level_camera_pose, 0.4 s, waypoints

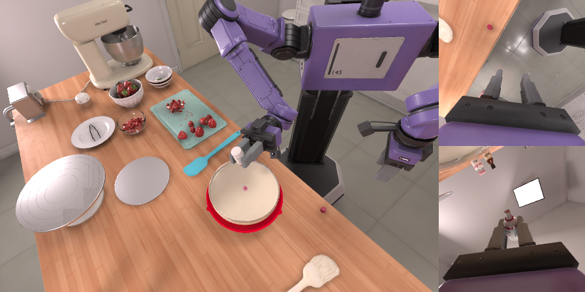R 5 456 323, -62 -11 -78, 78 -26 -58, 25. L 365 528 315, 0 100 0, 48 0 88, 40. Camera 1593, -8 78 62, 100 10 0
R501614331438489422578474442025 L591632329500600500548500588040

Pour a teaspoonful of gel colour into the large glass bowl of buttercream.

R501614331438489422577474442018
